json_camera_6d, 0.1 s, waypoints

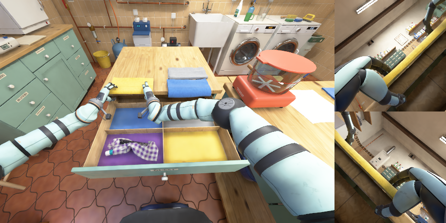R -122 -112 639, -26 -20 94, -18 -95 -25, 51, tips 13 8 104, 18 71 105, 3 73 105. L -296 -105 632, 20 -20 96, -17 96 23, 53, tips 13 -8 105, 18 -73 106, 3 -73 105. Base. Head -3 34. Camera 1241, 2 -64 -77
{"right": {"position": [-0.122, -0.112, 0.639], "rotation": [-0.947, 0.238, -0.214, -0.182, -0.951, -0.251], "gripper": 0.051, "thumb": [0.013, 0.008, 0.104], "index": [0.018, 0.071, 0.105], "middle": [0.003, 0.073, 0.105]}, "left": {"position": [-0.296, -0.105, 0.632], "rotation": [0.964, 0.211, -0.159, -0.170, 0.957, 0.234], "gripper": 0.053, "thumb": [0.013, -0.008, 0.105], "index": [0.018, -0.073, 0.106], "middle": [0.003, -0.073, 0.105]}, "base": [0.000, 0.000, 0.000], "head": [-0.052, 0.600]}

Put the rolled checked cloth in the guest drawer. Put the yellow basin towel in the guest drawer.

{"right": {"position": [-0.122, -0.113, 0.635], "rotation": [-0.948, 0.238, -0.214, -0.182, -0.951, -0.251], "gripper": 0.044, "thumb": [0.013, 0.012, 0.104], "index": [0.018, 0.066, 0.105], "middle": [0.003, 0.068, 0.105]}, "left": {"position": [-0.296, -0.107, 0.629], "rotation": [0.964, 0.211, -0.159, -0.171, 0.957, 0.234], "gripper": 0.044, "thumb": [0.013, -0.012, 0.105], "index": [0.018, -0.064, 0.106], "middle": [0.003, -0.068, 0.105]}, "base": [0.000, 0.000, 0.000], "head": [-0.052, 0.602]}
